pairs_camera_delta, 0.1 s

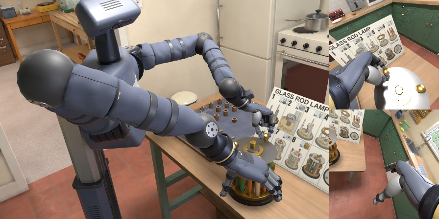R 201 196 734, 11 86 49, 99 -8 -8, 96, tips 15 -12 123, 21 106 124, 4 106 125, -13 107 122, -28 104 102. L 369 93 1119, 19 98 11, -95 21 -23, 8, tips 15 -30 124, 16 -61 125, 7 -45 62, -10 -43 56, -22 -42 51. Base. Camera 892, -11 -86 -49

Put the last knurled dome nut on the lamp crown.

R: position x=+0 y=+0 z=+0 | L: position x=+0 y=+4 z=+3 rotation rx=-0.1 ry=+0.0 rz=-0.1 grip=-8 thumb thumb_x=+1 thumb_y=-13 thumb_z=-4 index index_x=+2 index_y=+14 index_z=-5 middle middle_x=+0 middle_y=+0 middle_z=+0 ring ring_x=+0 ring_y=+0 ring_z=+0 little little_x=+1 little_y=+1 little_z=+1 | base forward=+0 left=+0 turn_left=+0.0
